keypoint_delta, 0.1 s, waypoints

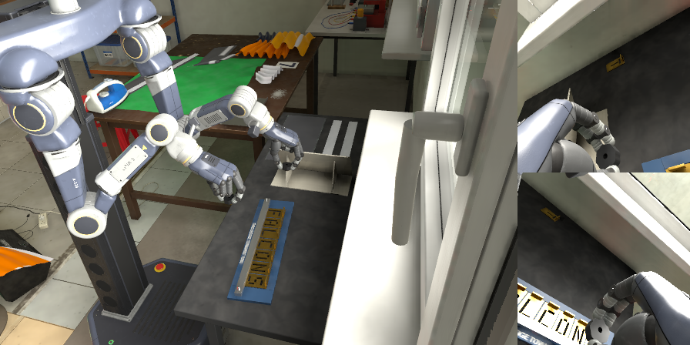R -123 655 838, 12 99 -3, 95 -12 -27, 21, tips 15 27 124, 24 63 125, 6 63 125, -10 43 56, -22 42 51. L 32 703 1035, 0 100 0, -100 0 -1, 21, tips 15 -29 124, 24 -64 125, 6 -65 126, -10 -43 56, -22 -42 51. Base. Camera 1579, -4 57 82, 100 7 0

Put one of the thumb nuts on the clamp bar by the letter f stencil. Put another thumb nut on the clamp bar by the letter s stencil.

R501500500512499498484503505t501510498i499494498m500496498r500500500l501500500 L483521499515501499486500503t501488497i499506498m500505498r500500500l500500500 B499499500
